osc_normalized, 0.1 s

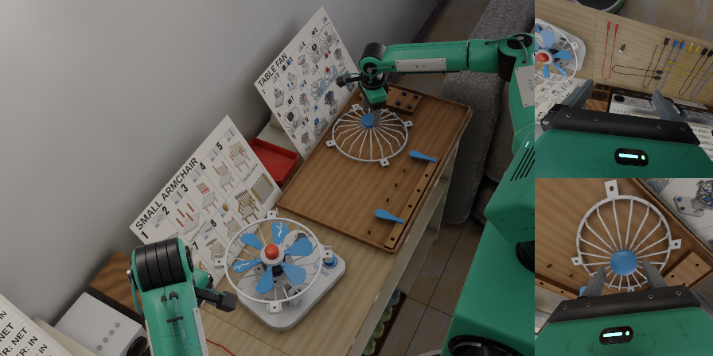R 567 -590 105, 0 0 -100, 67 -74 0, 68. L 537 333 429, 0 0 -100, 0 100 0, 110. Base. Camera 140 598 1322, 37 -53 -76, -87 -47 -10

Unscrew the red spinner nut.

[0.001, 0.034, 0.094, 0.000, -0.001, -0.028, -0.24, 0.000, 0.000, 0.000, 0.000, 0.000, 0.000, -1.00, 0.000, 0.000, 0.000]
